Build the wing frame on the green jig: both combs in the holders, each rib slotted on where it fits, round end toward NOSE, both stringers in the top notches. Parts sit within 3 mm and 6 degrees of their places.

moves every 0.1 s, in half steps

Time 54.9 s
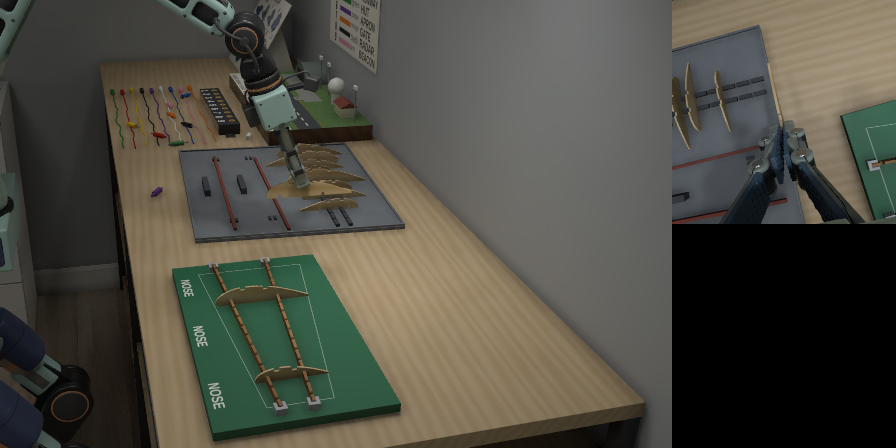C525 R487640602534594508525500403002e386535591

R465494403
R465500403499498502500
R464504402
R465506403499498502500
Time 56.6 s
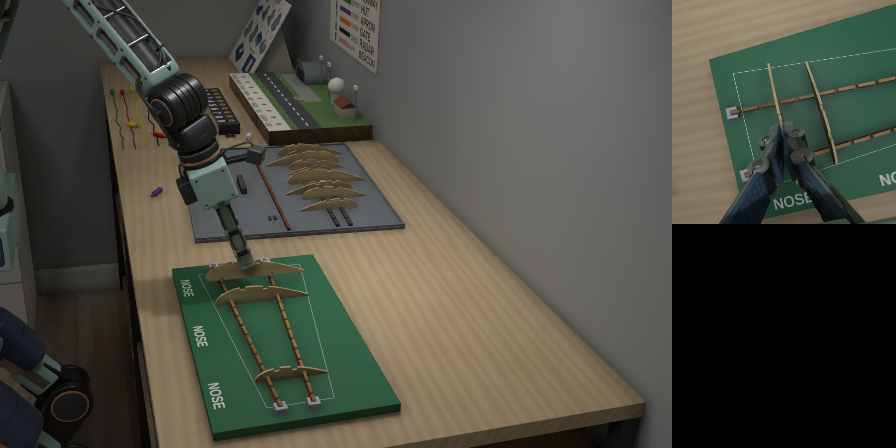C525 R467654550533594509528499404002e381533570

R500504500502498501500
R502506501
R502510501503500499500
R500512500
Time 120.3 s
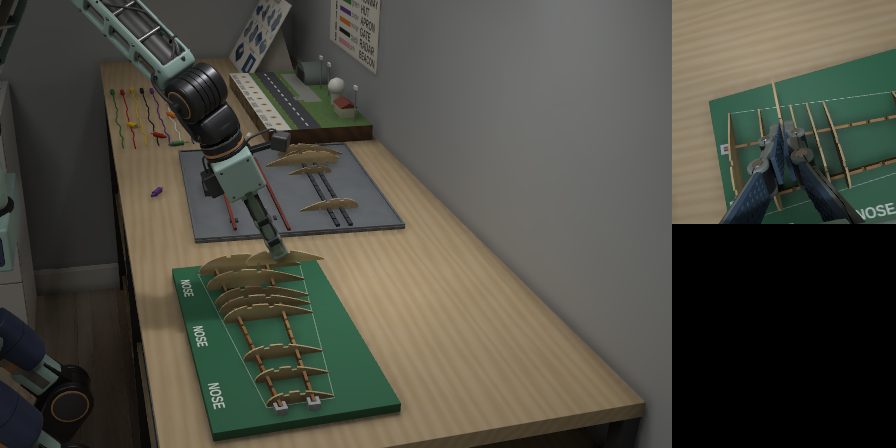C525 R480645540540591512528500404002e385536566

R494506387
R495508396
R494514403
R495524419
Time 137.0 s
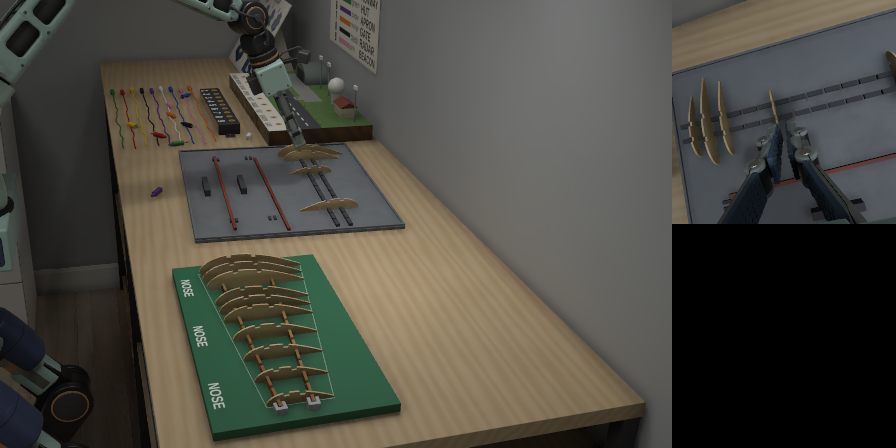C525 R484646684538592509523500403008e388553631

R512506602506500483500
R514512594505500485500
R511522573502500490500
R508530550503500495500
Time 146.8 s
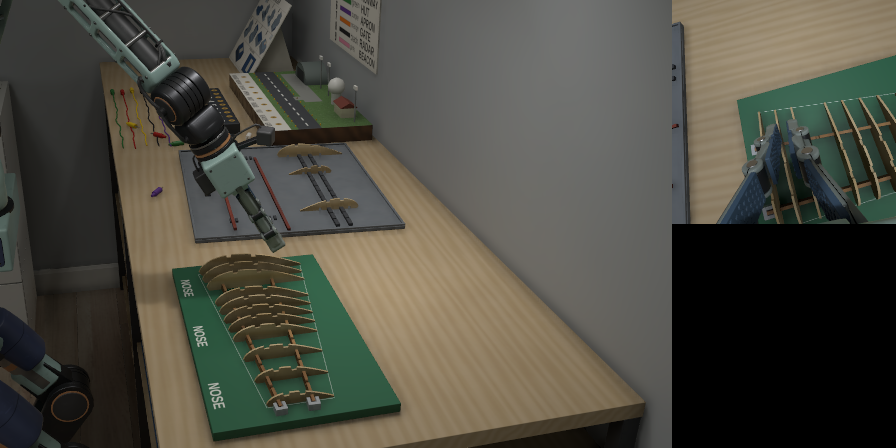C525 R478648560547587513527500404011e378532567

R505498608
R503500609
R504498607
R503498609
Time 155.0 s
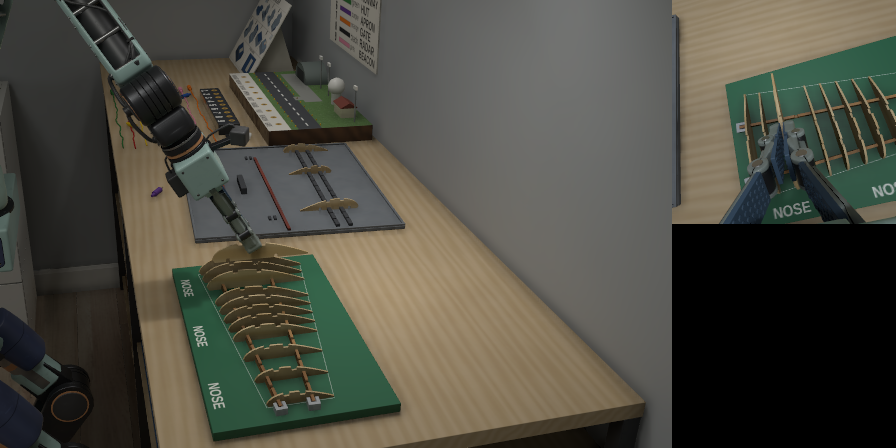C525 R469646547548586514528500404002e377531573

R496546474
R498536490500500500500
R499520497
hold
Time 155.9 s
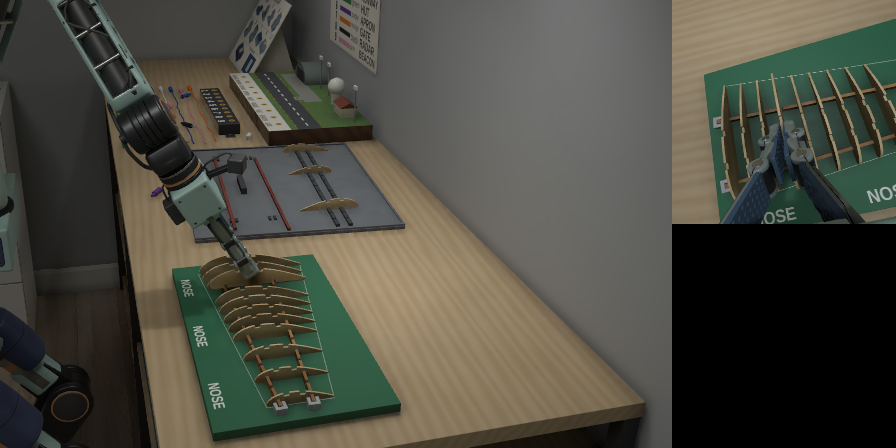C525 R469654543548586514528500404002e382534570

R502506501
R502510501
R500512500
R500514500
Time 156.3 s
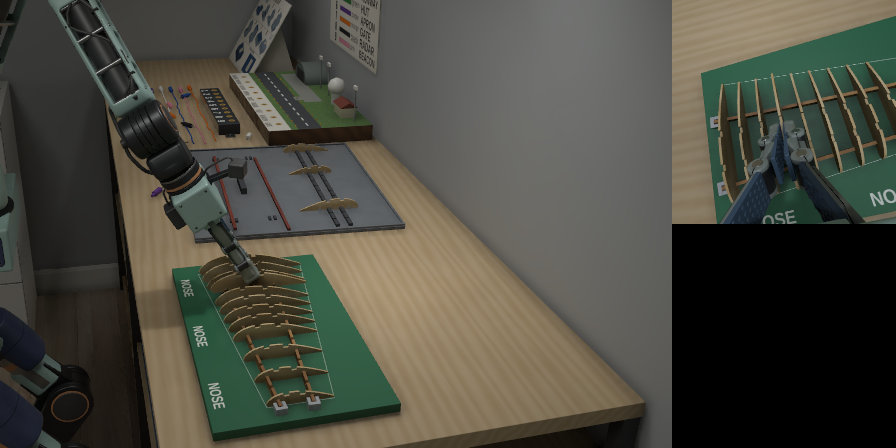C525 R469656543548586514528500404002e383534569

R500514500
R500510500
R500508500
hold
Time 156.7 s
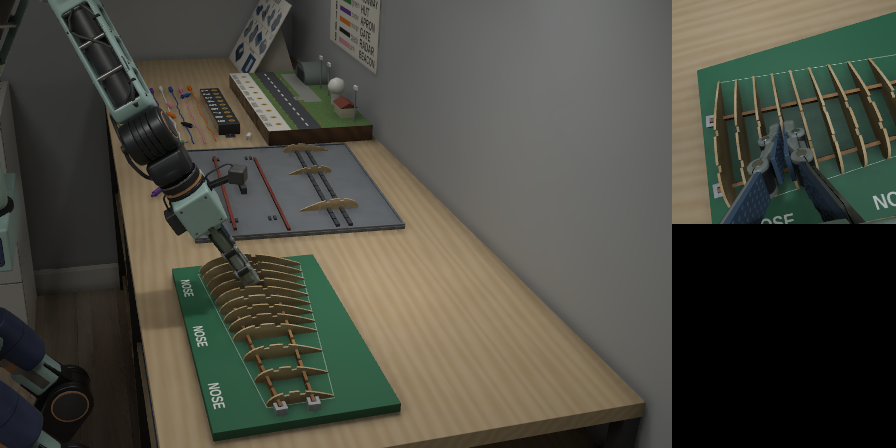C525 R469658543548586514528500404002e385535568

hold
R500500500500500500514
R500500500500498500505
R500500500
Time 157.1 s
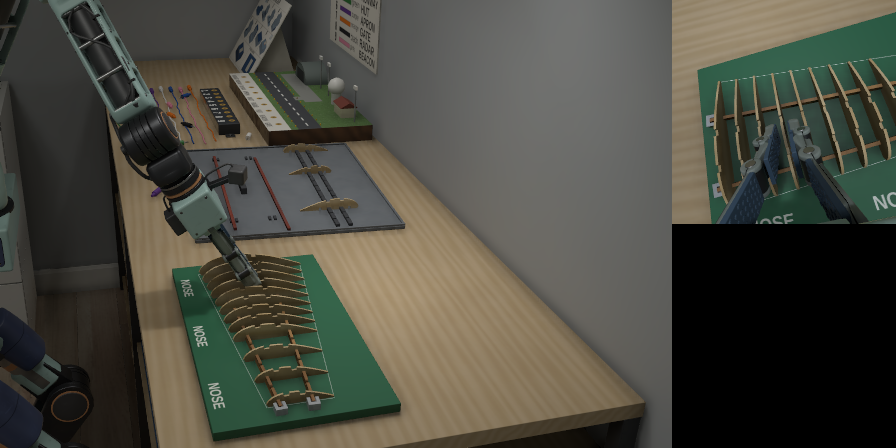C525 R469659543548586514529500404011e385535568

R500500500500500500500
R500498500
R500486500
R501472503
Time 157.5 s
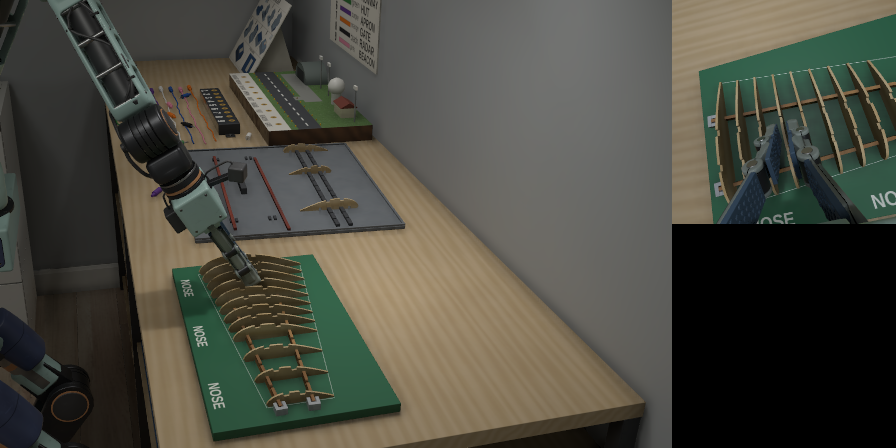C525 R469657543548586514528500404011e384535568

R500458513
R502452529
R505460557
R506476582
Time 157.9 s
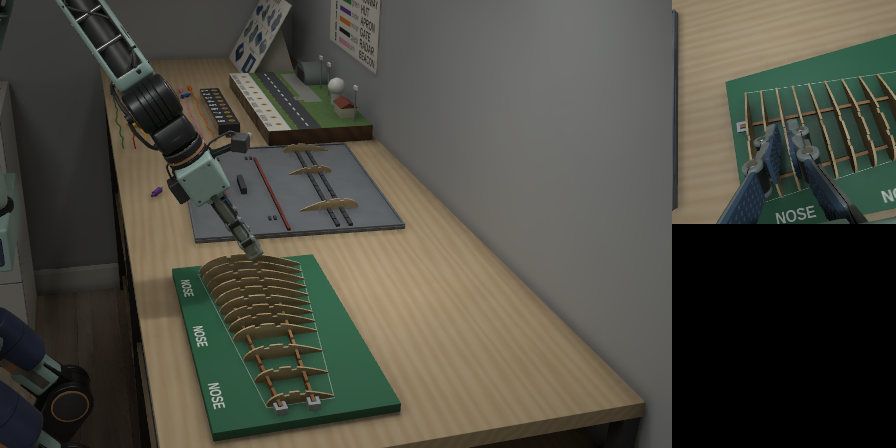C525 R470648552548586514528500404011e378531573

R508490598501500498500
R506496606
R505500604500502500500
R508500607501502498500
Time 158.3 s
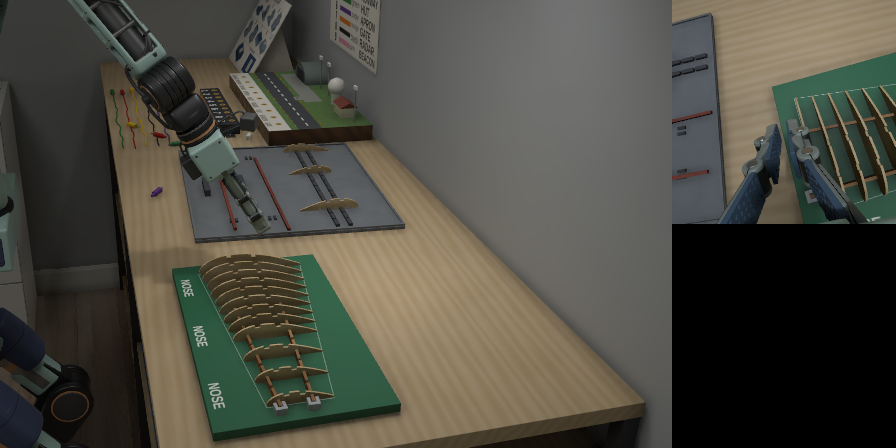C525 R471647575549586514527500404011e373529580

R508500607
R506500606
R506502606501500498500
R508502607
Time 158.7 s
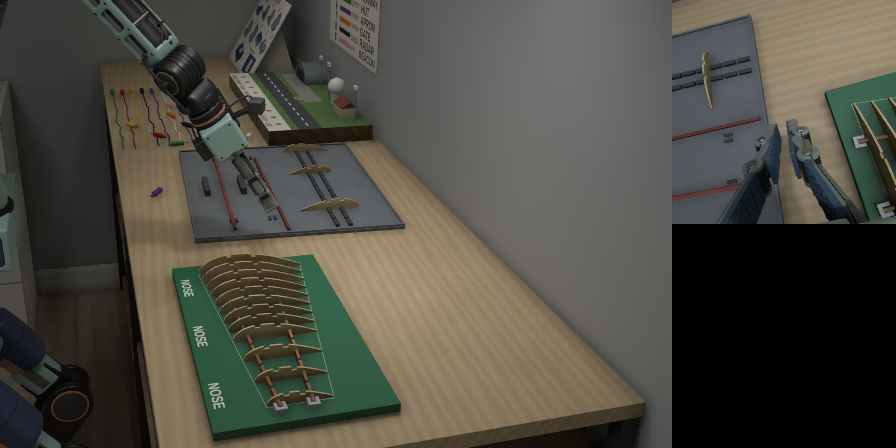C525 R473647598550585514527500404011e372529588

R509500605501502498500
R508500607
R507500609
R507500604501500498500
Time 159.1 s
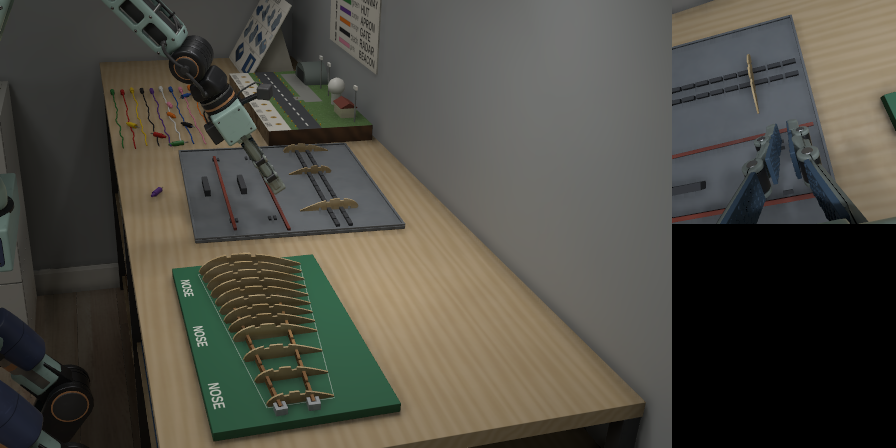C525 R475647621551585514526500403011e373531600

R506500606502500496500e494518574
R508502607502502496500e492522580
R507502609
R508502607501502498500
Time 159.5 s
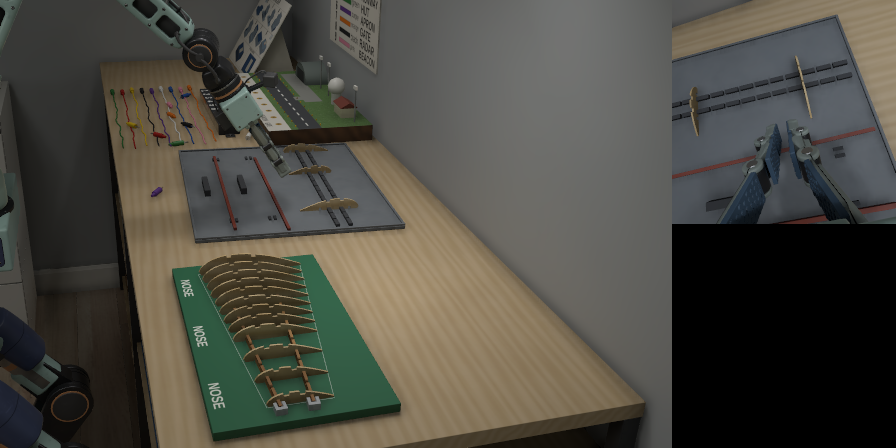C525 R477648644552584513525500403011e372536617

R508500607
R507500604501500498500
R507500604502500496500
R507502609
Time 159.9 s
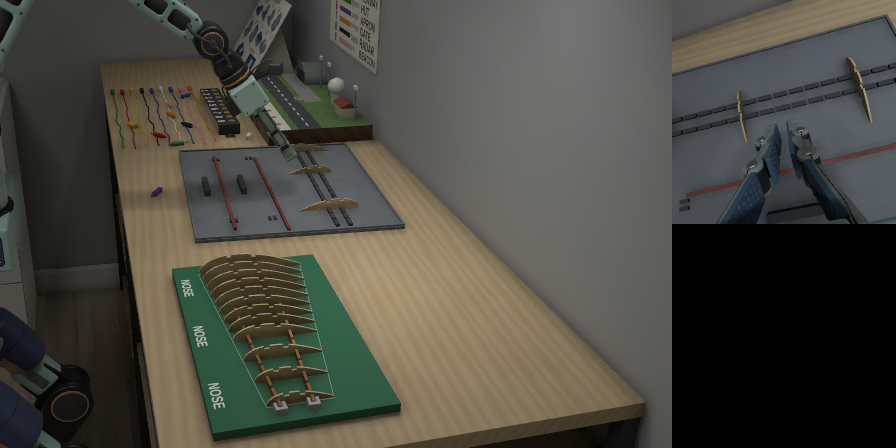C525 R479648668554583514524500403011e369544632

R508502607
R509502605501502498500
R508502607502502496500
R508502607
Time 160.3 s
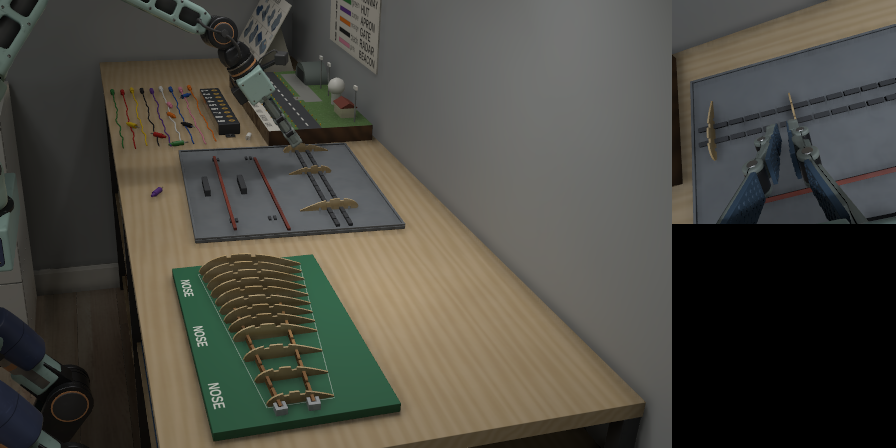C525 R480648691555583513523500403011e368556646

R509500605e503566552
R509502605
R506508597
R508512587503500497500
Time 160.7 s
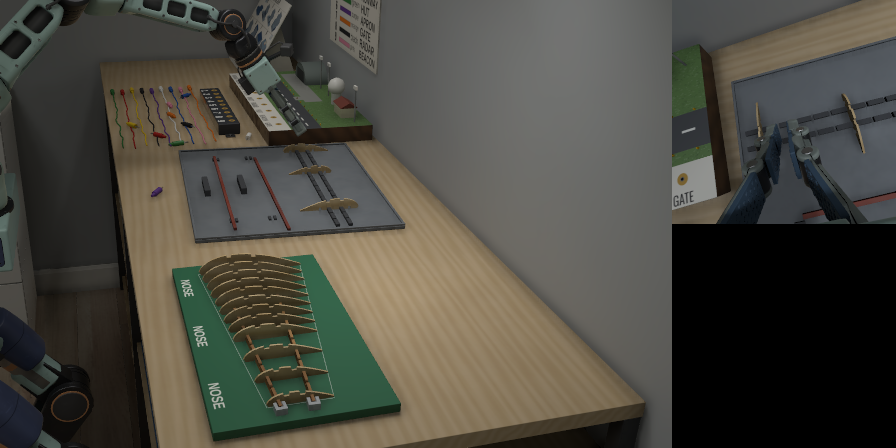C525 R482649713555583513523500403011e371571656

R507522567
R504530548
R503528523501500498500
R502524510
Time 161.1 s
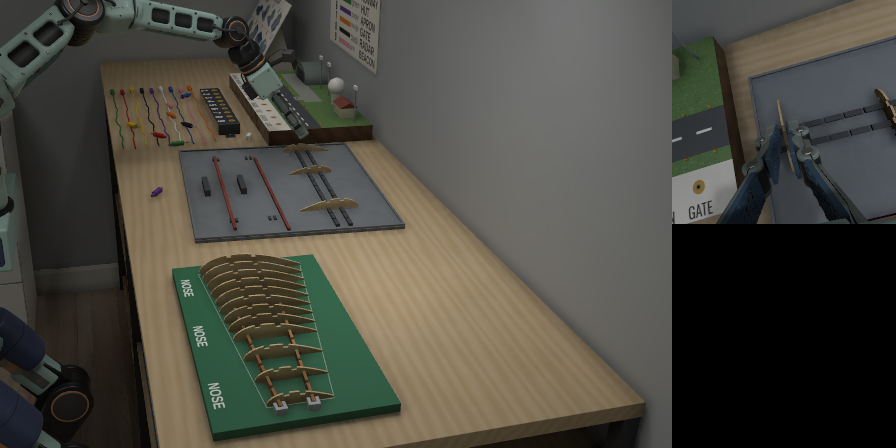C525 R483655721556582513523500403011e374581660

R500512504
hold
hold
R500508500
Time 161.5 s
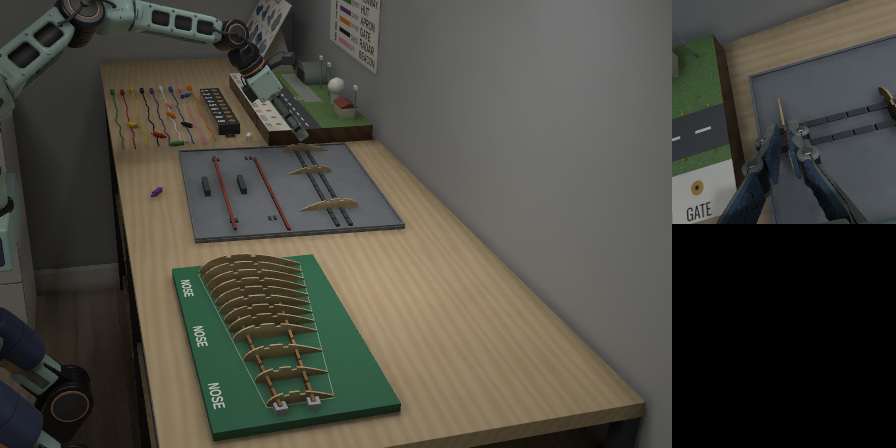C525 R483656722556582513523500403011e375582660

R499514502501498503500
R500520500
R500520500
R498518499
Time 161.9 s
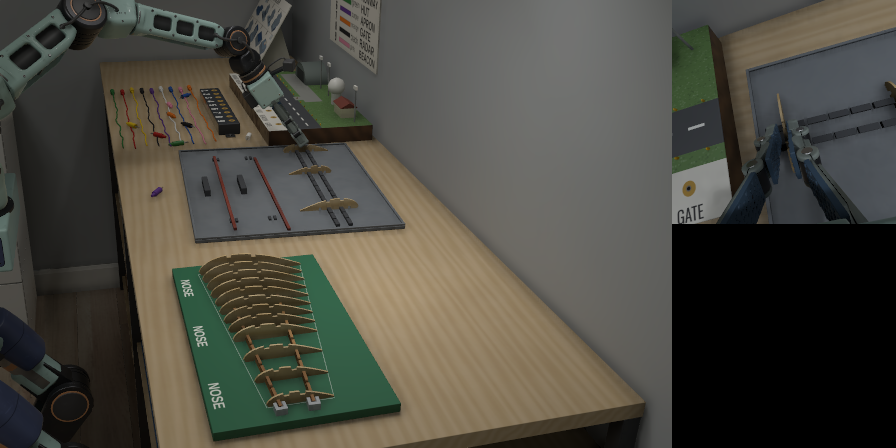C525 R483660722555582514524501403011e375583661

R500514500
hold
R500502500
hold
hold
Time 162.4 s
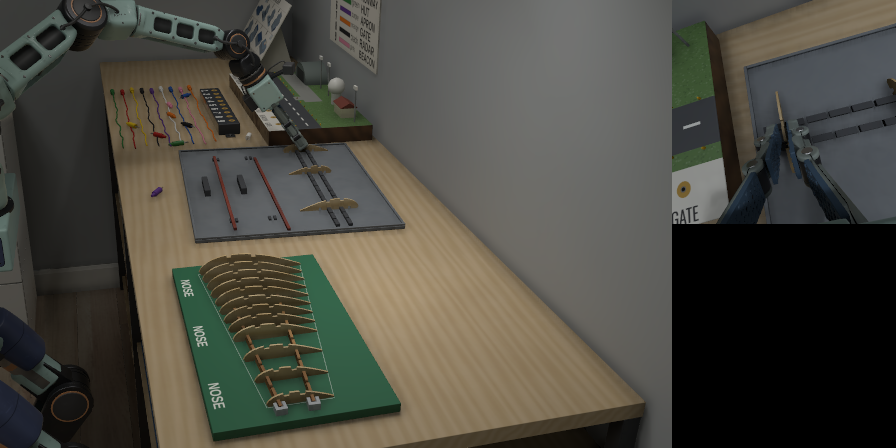C525 R483661722555582514524501403011e375584661

R500500500500500500489
hold
hold
hold
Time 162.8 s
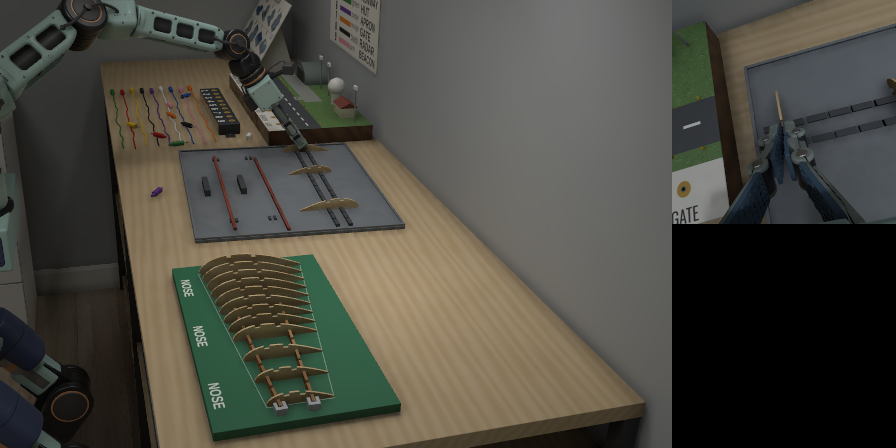C525 R482661722555582514524501403002e375584661

hold
hold
R500498500
R500486500
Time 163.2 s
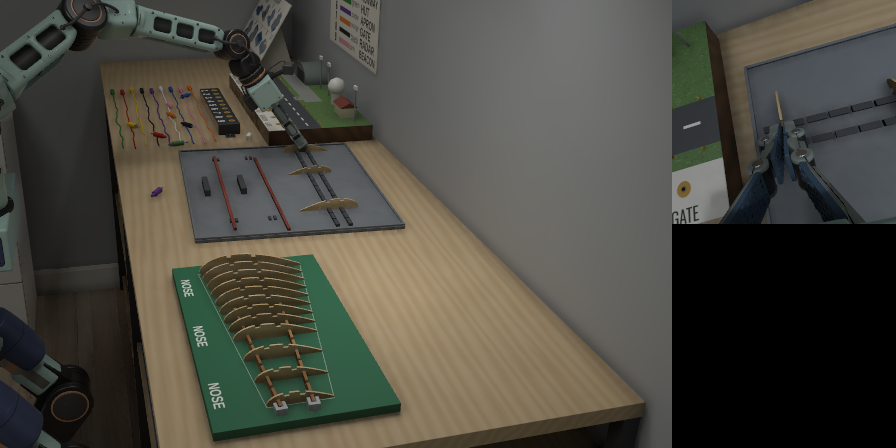C525 R483661722555582514524501403002e375584661

R500472496
R500456480
R499448458
R500448432
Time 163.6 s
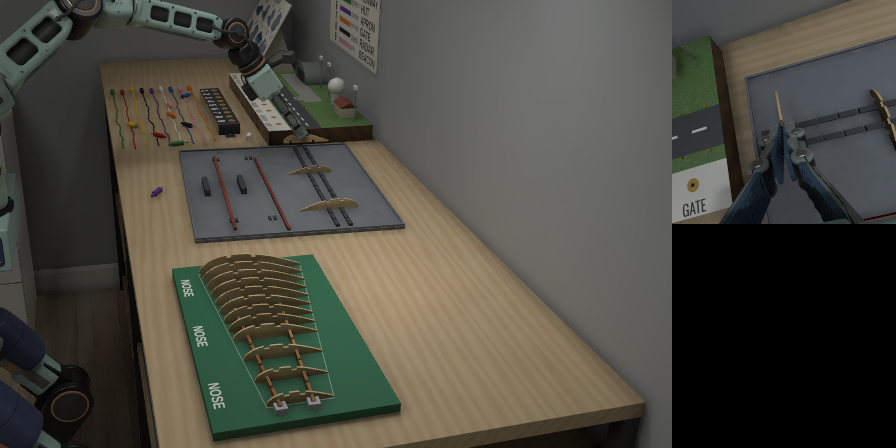C525 R483654719555582514524501403002e373576658

R500456410
R501464397e479426460
R500468394497500501500
R499472396
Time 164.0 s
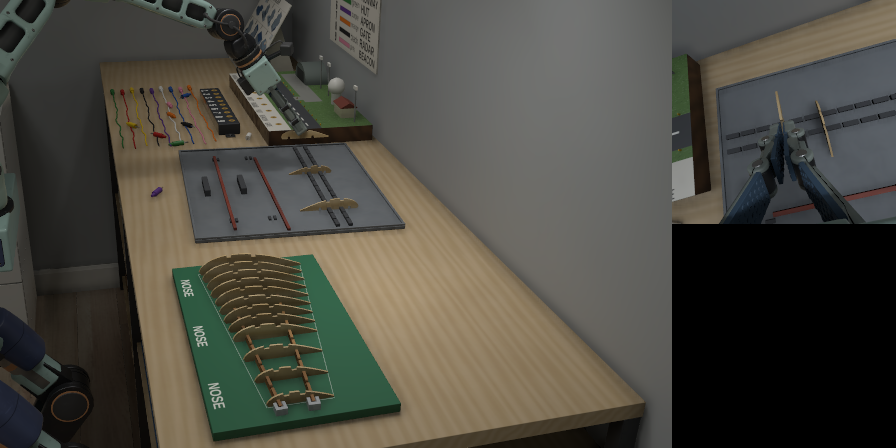C525 R483645699555582515524501403002e369560649

R501472393
R502476395
R501476393
R502478391
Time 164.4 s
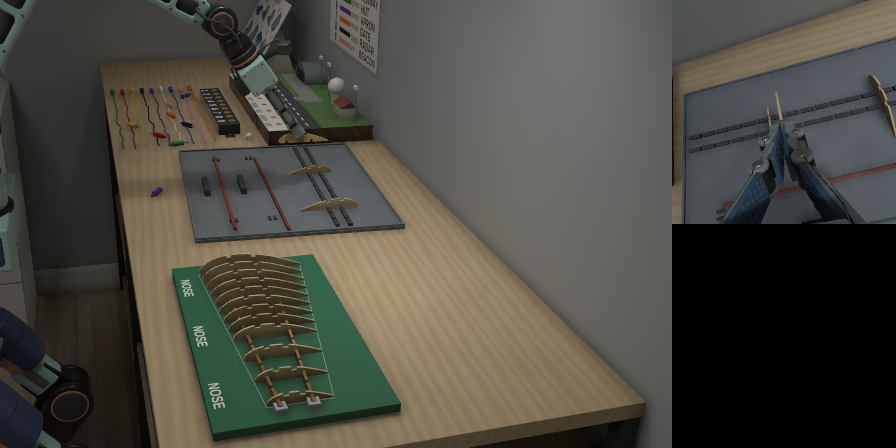C525 R483640676555582514524501403002e368546636

R502478391499500502500
R502482395499498502500
R500482394
R501484393e498468437
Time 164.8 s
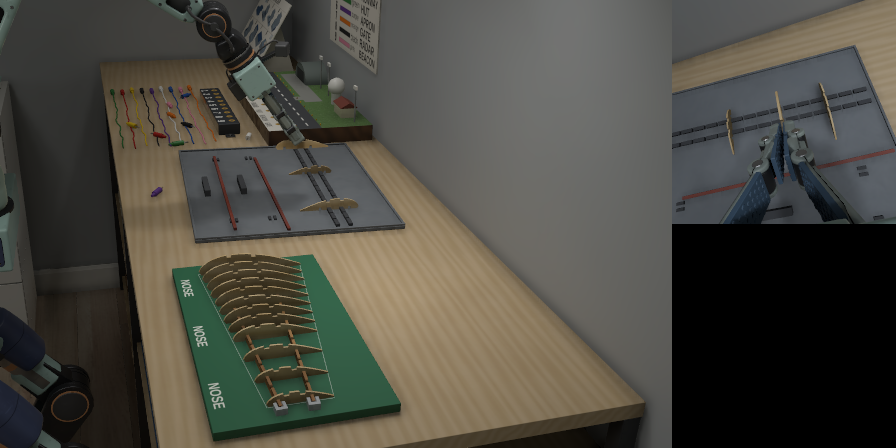C525 R483635650555582515525501403002e369537620

R502484391e498472437
R501488393e501476436
R502490391e501480436
R502492391500498500500e501484441
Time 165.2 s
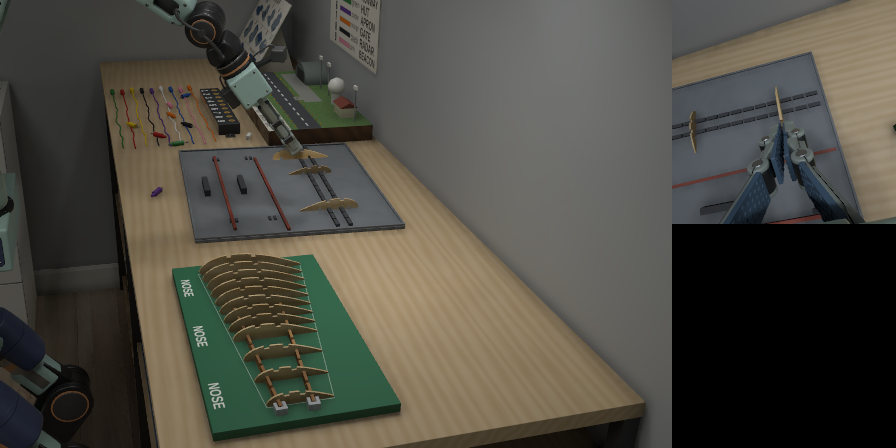C525 R483632626555582515525501403002e369531606

R502492391
R501494388
R502498391
R502500391
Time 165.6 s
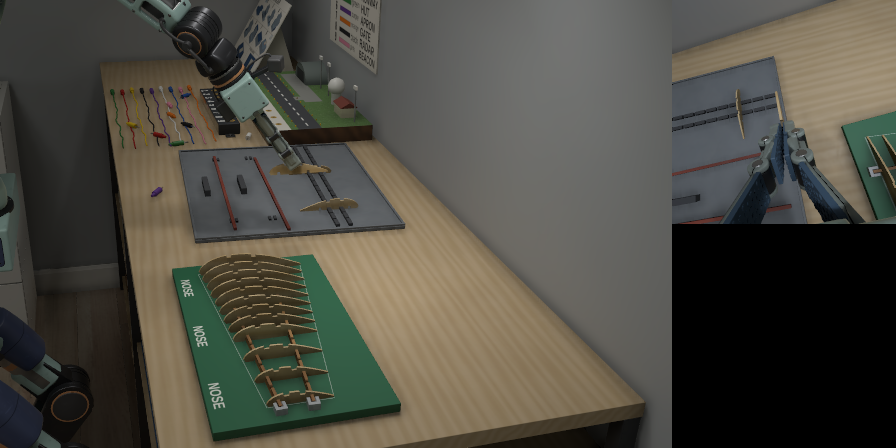C525 R483630602555582515526501403002e369529594

R501502393
R501504393497500501500
R502508391497498501500
R502510391
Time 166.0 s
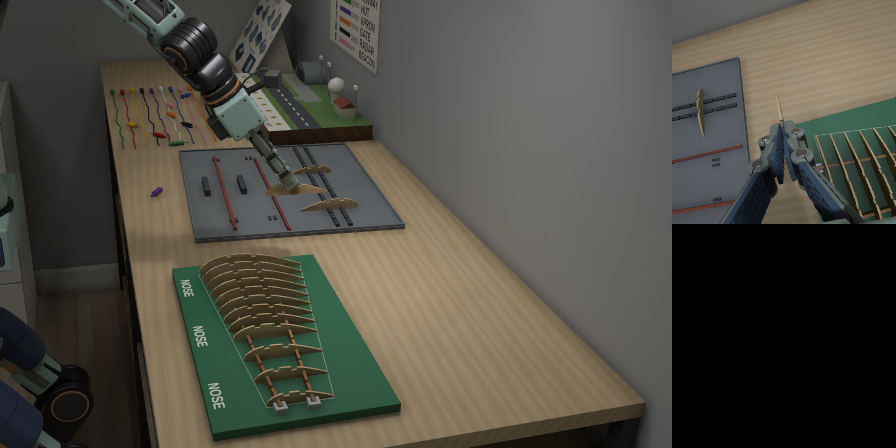C525 R483631578554583515527500404002e372529587

R502510391
R502512391
R503514393e542518475
R501516393e546520473
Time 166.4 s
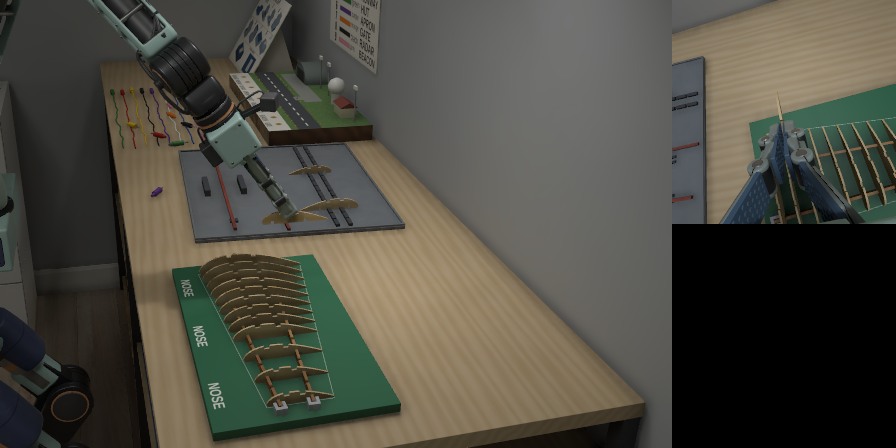C525 R483634554554583515527500404002e380532581

R501516393e545524464
R502518391501500498500e546528457
R502520391
R501522393
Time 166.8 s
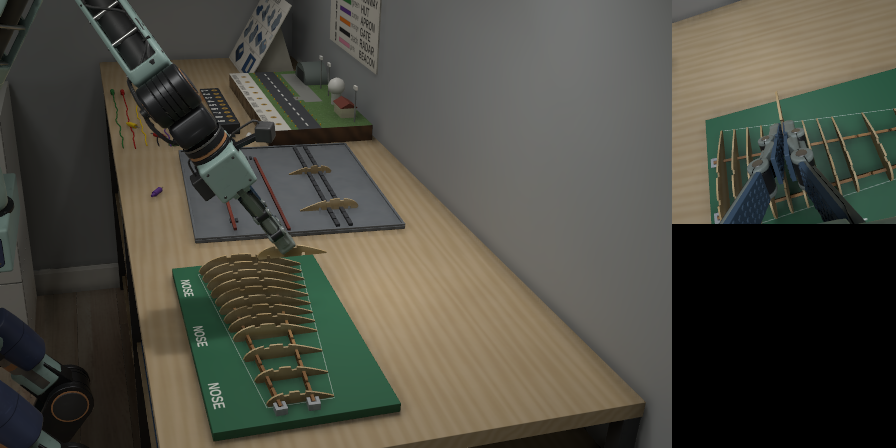C525 R483638531554582516528500404002e390538573

R501524393498500499500
R502524395
R502526395
R501532402
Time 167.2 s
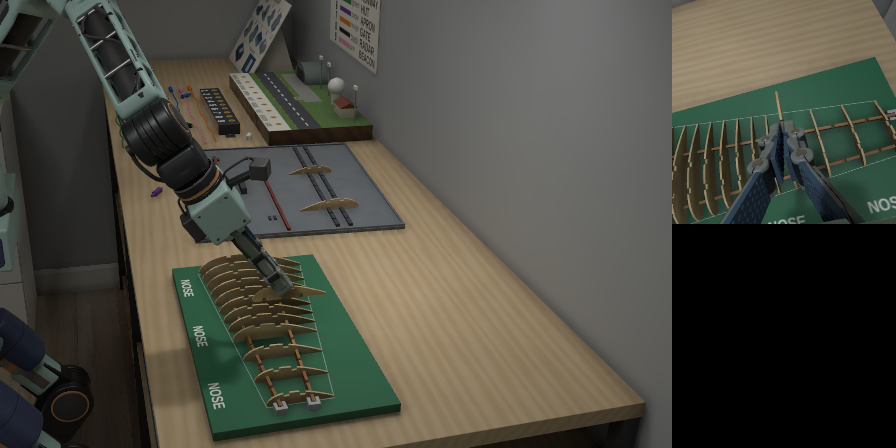C525 R483643507554583516528500404002e398547559

R501538412
R501542436e527544455
R499542458
R501534478
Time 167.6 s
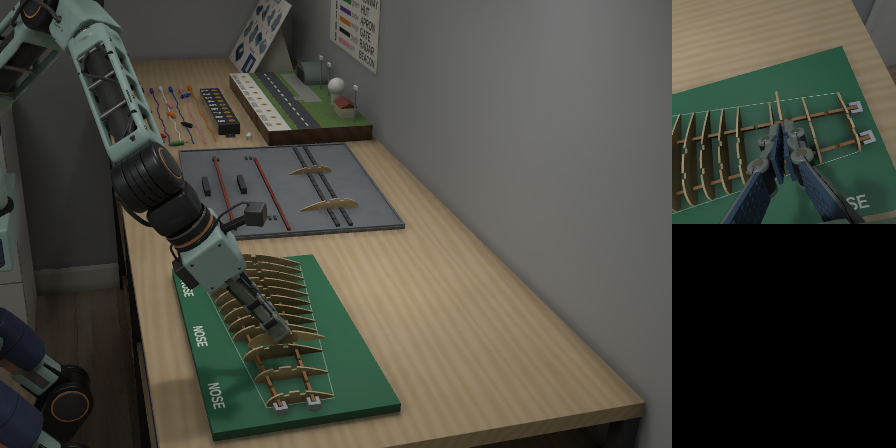C525 R483651494554582516529500404002e404556549

R500524491
R501514498
hold
hold
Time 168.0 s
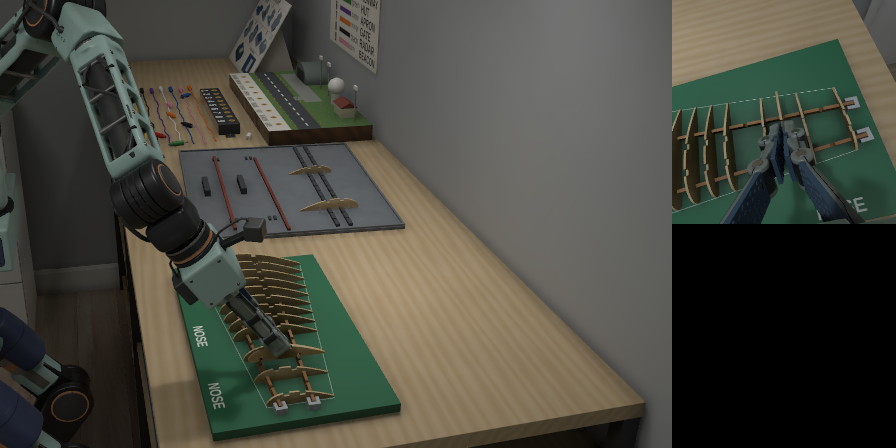C525 R484656491555582515528499404002e405558548

hold
R500502500500498500500
R502506501
R502510501
R500512500
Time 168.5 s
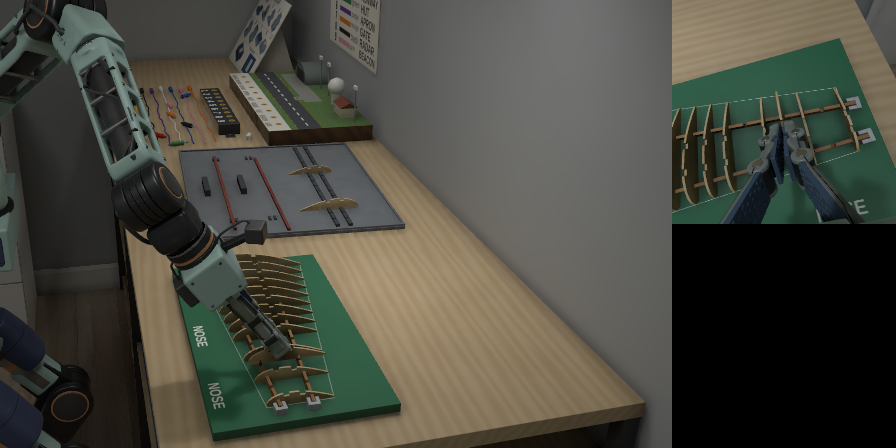C525 R484657492554582516529499404002e405559547

R498514499
R500514500
R500512500
R500508500
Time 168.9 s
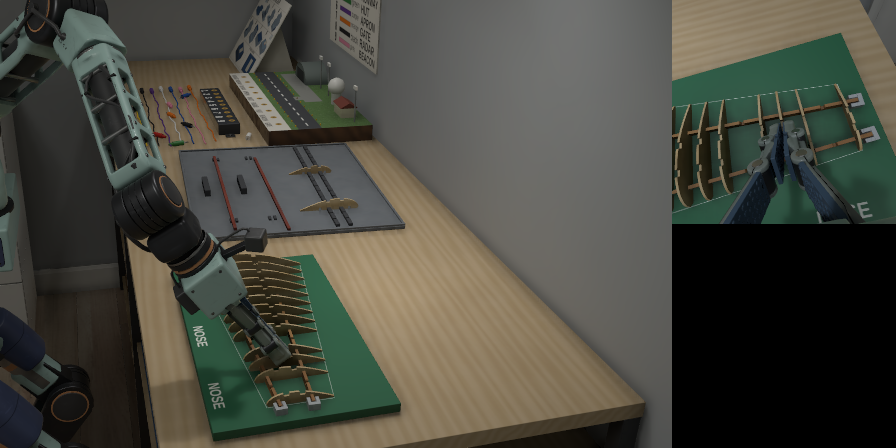C525 R484659492554582516529500404002e406560546

hold
R500502500502500501500
hold
hold
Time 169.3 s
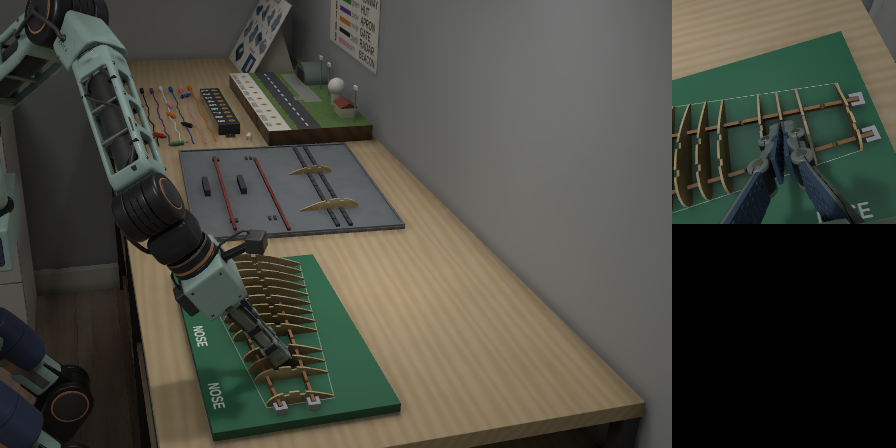C525 R484660491554582517529500404002e406560546

R500502500500500500514
R500502500500500500505
hold
hold
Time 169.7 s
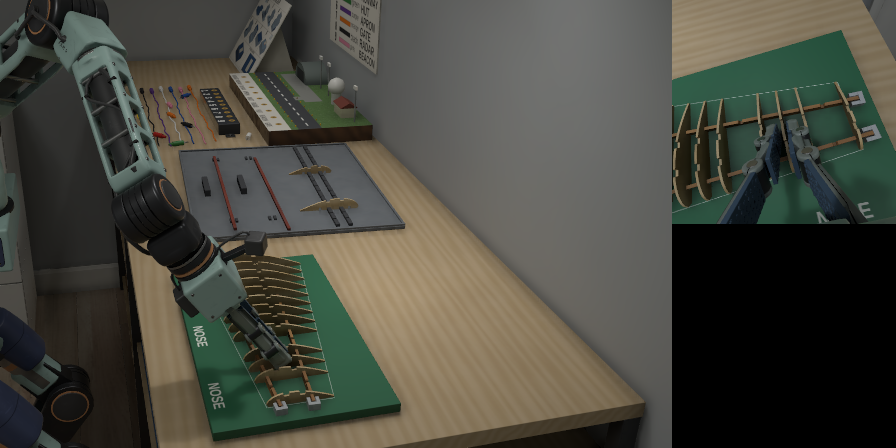C525 R484660491554582517529500404011e406560546

R500496500
R500486500
R501472503
R501460518
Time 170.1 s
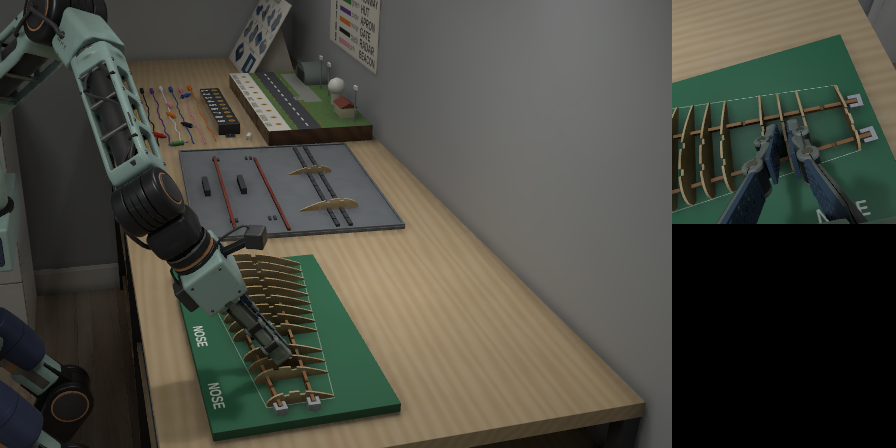C525 R484657492554582517529500404011e405559547

R500454538
R502462567499500502500
R505478590498500504500e486458564
R504492605e485460570
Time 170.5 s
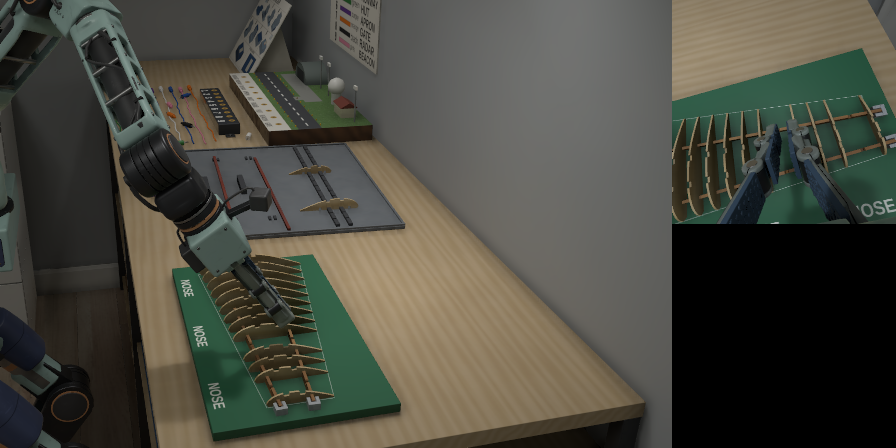C525 R484649505554583516529500404011e402550557

R504498607500500504500
R504500607500500504500
R504500607500500504500
R504500607500500504500
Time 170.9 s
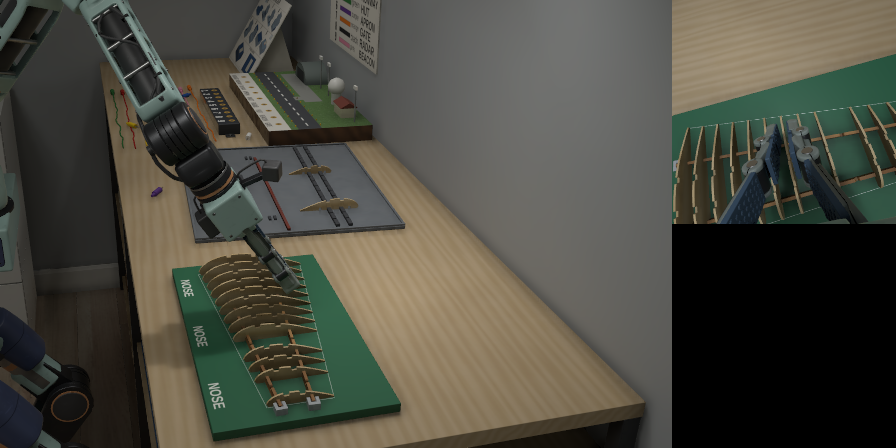C525 R485649528552584515528500404011e397543570

R504500607499500506500
R505500610
R504500607498502504500
R504500607497502505500e481488555
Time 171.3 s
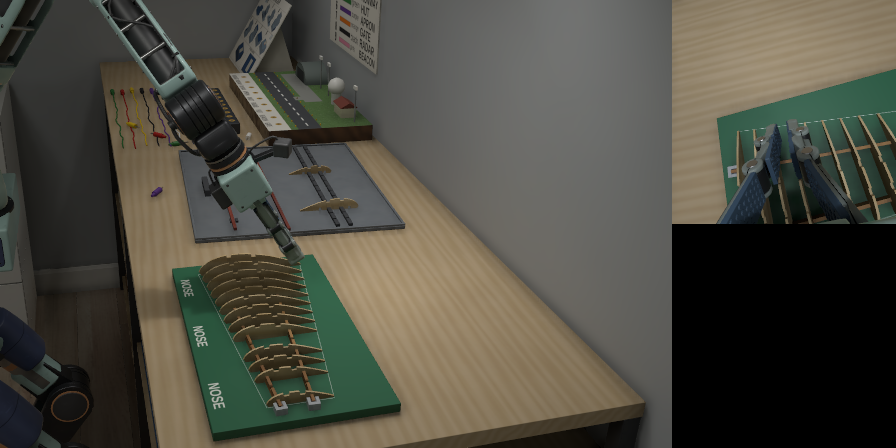C525 R486649552550586514527500404011e392538581

R503500609499500506500e485492557
R504500607500500504500
R504500605500500504500
R505500608499500506500
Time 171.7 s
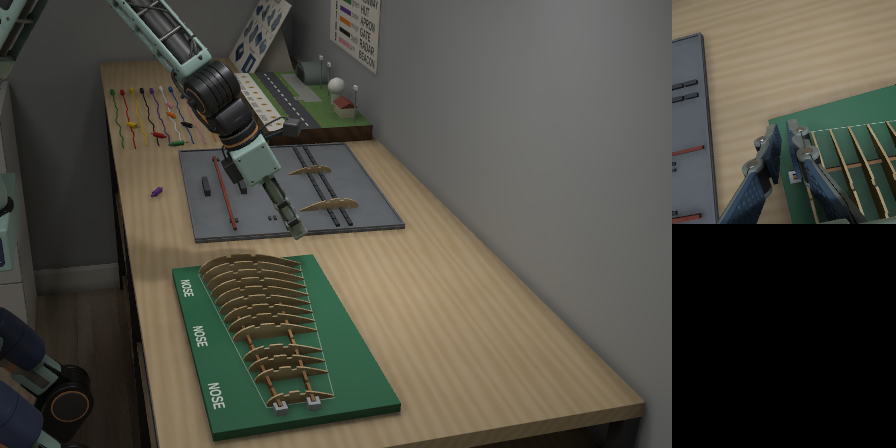C525 R487649575546588513526500404011e388537592

R505500610499502506500
R504500607498502504500
R504500607498500504500
R505500608500500504500e492516565
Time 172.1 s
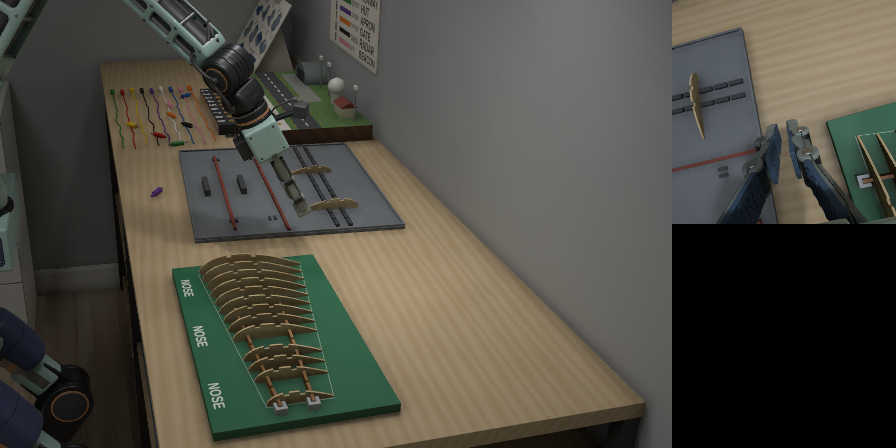C525 R488649599543589512526500403011e386538604

R505500608499502506500e493520567
R505500610e492522565
R504500607498500504500
R503500609498500504500
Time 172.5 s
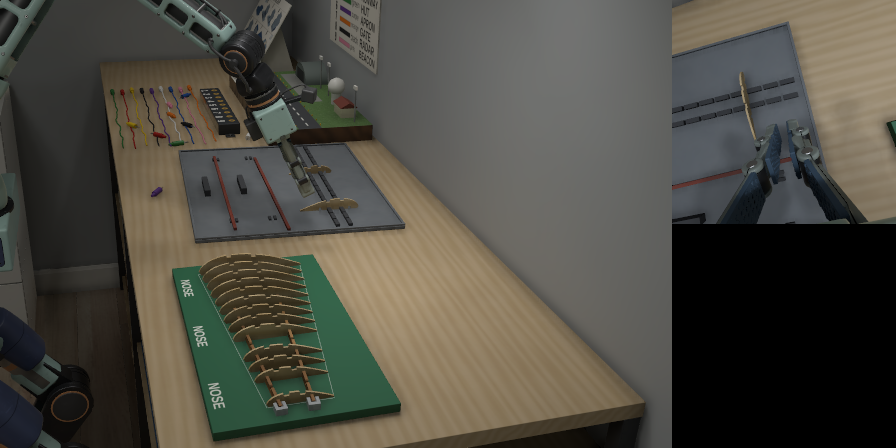C525 R489649622540591511525500403011e384543619

R505500608500502504500
R505500608500502504500
R504500605
R504500607499500502500
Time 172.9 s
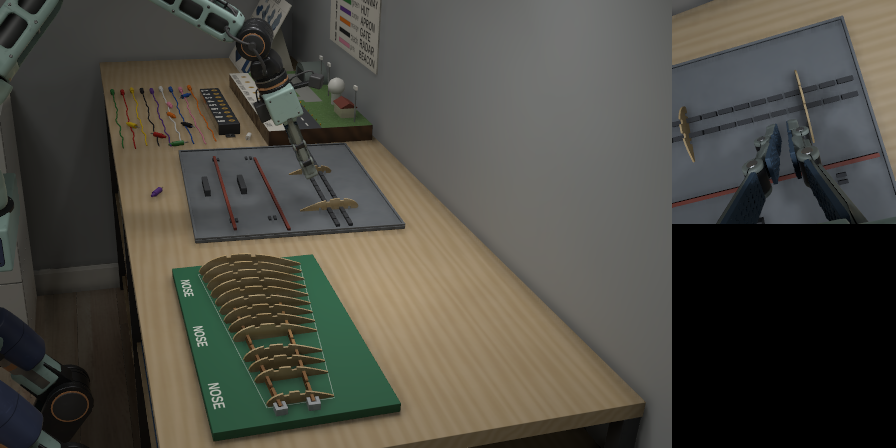C525 R490649646537592509523500403011e384550631

R504500605498500504500
R505502608e505550551
R505502608501500503500e507554547
R504506601
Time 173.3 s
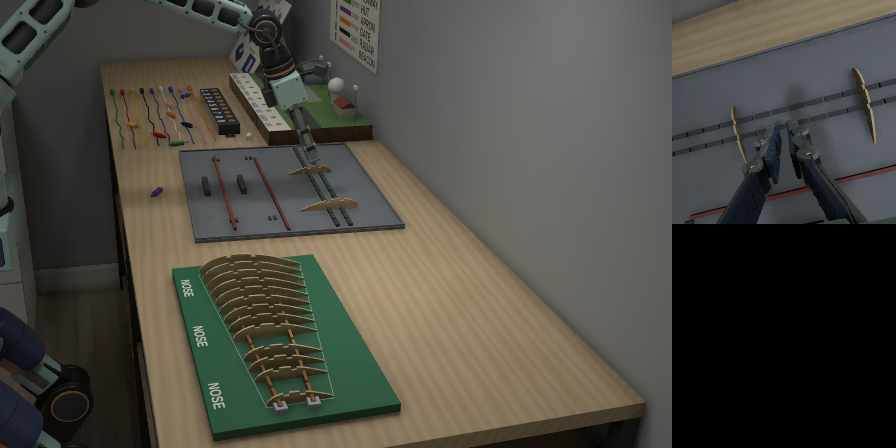C525 R491649669534594508523500403011e385561642

R505512590502500501500
R502522573502500501500
R503530552
R504530526
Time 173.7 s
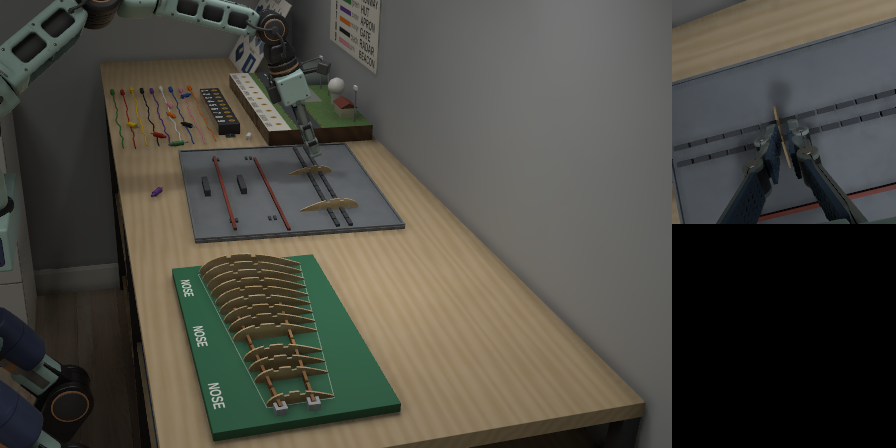C525 R492653685533594508523500403011e388571647

R502524510
hold
R498504499500500500500
hold
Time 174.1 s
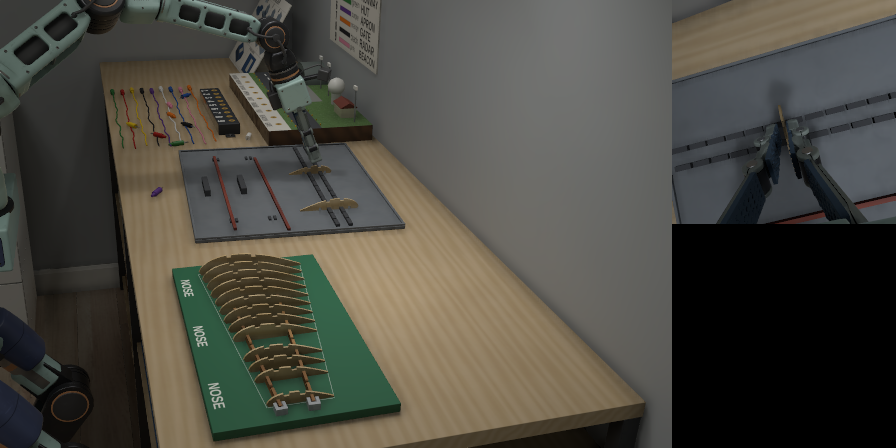C525 R492656687534594508523500403011e389573648

hold
R500506500
R499512502502498501500
R499518502
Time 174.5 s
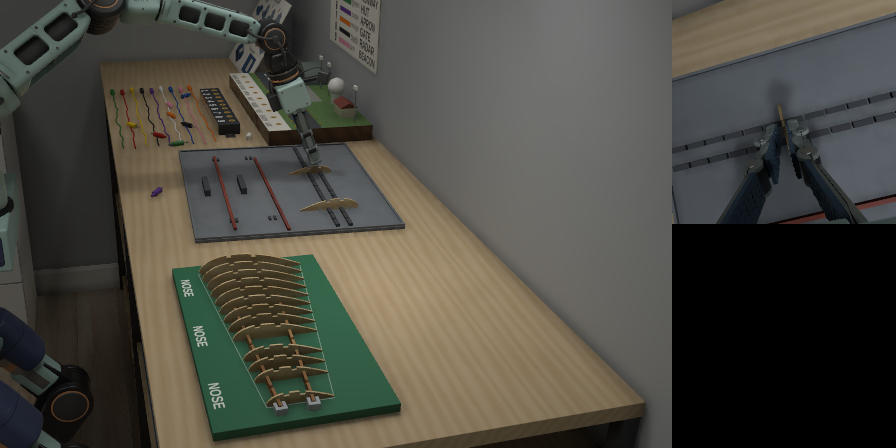C525 R492657687534594508523500403011e389573648

R500520500
R500518500
R500512500
hold
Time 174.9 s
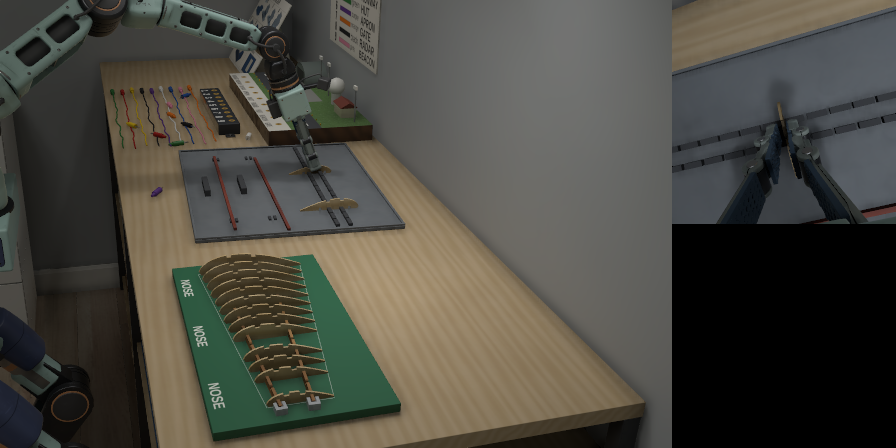C525 R492661687533594509524501403011e390574648

hold
R500500500
hold
R500500500500500500489
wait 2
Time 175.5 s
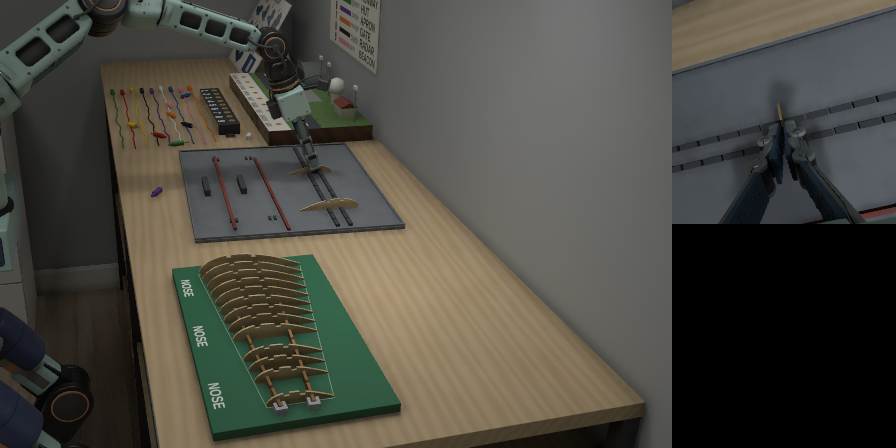C525 R492662687533594509524501403004e390574648

hold
hold
hold
R500498500
